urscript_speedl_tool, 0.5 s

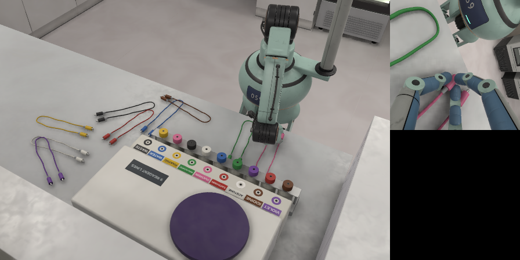R 300 1008 1019, 28 67 68, 93 -37 -1, 9, tips 0 -14 146, 7 4 147, -13 8 146. Base. Camera 1027, 1 70 71, 100 -1 0

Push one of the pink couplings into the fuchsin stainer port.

speedl(in_tool([0.010, 0.008, -0.012, 0.00, 0.00, 0.00]), a=5)
rq_move(255)
set_thumb([0.000, 0.005, -0.003])
set_index([-0.003, -0.001, -0.001])
set_middle([0.001, -0.002, 0.000])
set_base([0.000, 0.000, 0.000])
